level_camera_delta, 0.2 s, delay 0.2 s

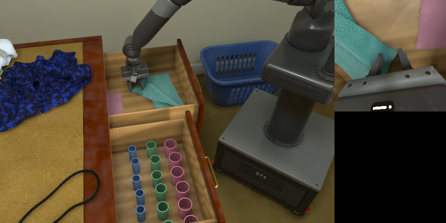R -139 960 1049, 0 100 0, -96 0 -29, 44. Camera 977, 0 73 69, 100 0 0

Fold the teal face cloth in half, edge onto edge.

R500505500
